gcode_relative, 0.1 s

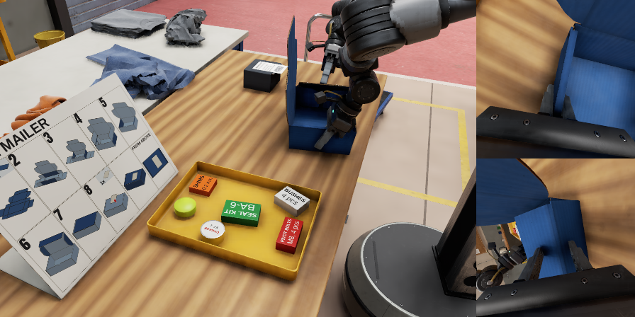R 478 -148 92, 17 74 -65, 1 -66 -75, 50. L 474 112 29, 42 1 -91, 1 -100 0, 9. Base. Camera 526 1026 635, 16 -78 -60, -98 -20 0

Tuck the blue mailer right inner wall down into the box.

T1 G91 G1 X-0.2 Y1.6 Z-0.9 A-3.7 B-0.7 C-0.7 S50.4
T2 G91 G1 X0.0 Y0.0 Z0.0 A0.0 B0.0 C0.0 S7.3
